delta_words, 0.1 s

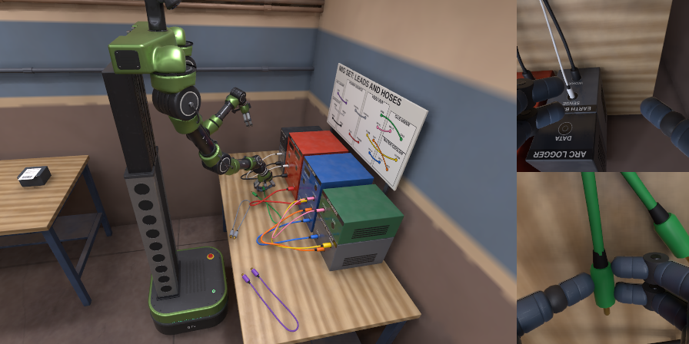R 78 1040 1330, -2 99 14, -99 0 -10, 12, tips 0 -15 127, 12 15 130, -12 15 130. L -21 751 1671, 34 94 0, -1 0 100, 60, tips 0 39 137, 12 -38 138, -12 -38 138. Base. Camera 1061, 2 56 83, 100 -4 0

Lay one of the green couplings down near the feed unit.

R left 8 up 38 away 30 tipaway 9 ccw 1 tipleft 1 close 12t500503498i500497499m500497499 L right 0 close 1t500499500i500501500m500501500 B500500500
